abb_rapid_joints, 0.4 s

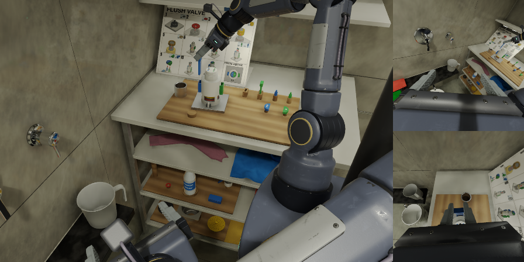R joints 38 8 2 93 21 40 117, 490 -476 212, 65 8 -76, 13 -99 0, 23. L joints 43 -25 -7 124 50 77 81, 310 285 294, 68 -59 -44, -59 -79 17, 110. Torso joints 505. Base. Camera 116 498 707, 29 -72 -63, -93 -36 -1
T_ROB_R: MoveAbsJ [38.2,8.1,1.8,93.0,21.4,40.4,116.8], vmax, fine, tool0;
T_ROB_R: g_MoveTo 22.8;
T_ROB_L: MoveAbsJ [43.5,-25.0,-6.8,123.6,50.1,76.9,80.6], vmax, fine, tool0;
T_ROB_L: g_MoveTo 110.0;
Set_torso [504.6];
Set_base [0.0,0.0,0.0];

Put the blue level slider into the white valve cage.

T_ROB_R: MoveAbsJ [38.7,8.6,1.8,93.3,22.4,40.1,115.2], vmax, fine, tool0;
T_ROB_R: g_MoveTo 0.0;
